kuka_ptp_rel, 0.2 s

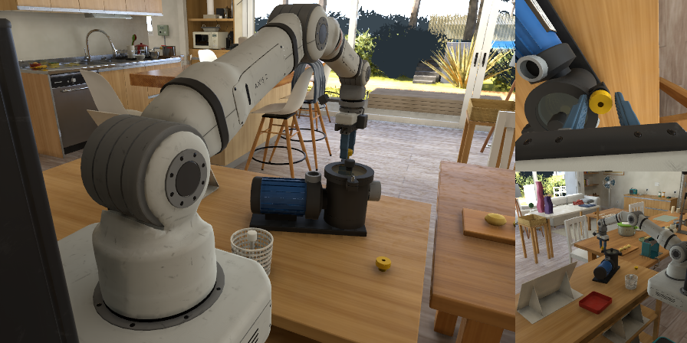R joints 4 64 48 0 68 -89, 792 -54 192, 0 0 -100, 100 -9 0, 42. Torso joints 585. Base. Camera -240 -296 528, 83 43 -36, 46 -89 1

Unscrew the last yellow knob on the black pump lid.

PTP_REL {A1 -0.07, A2 -0.05, A3 0.06, A4 -0.05, A5 0.01, A6 23.95}
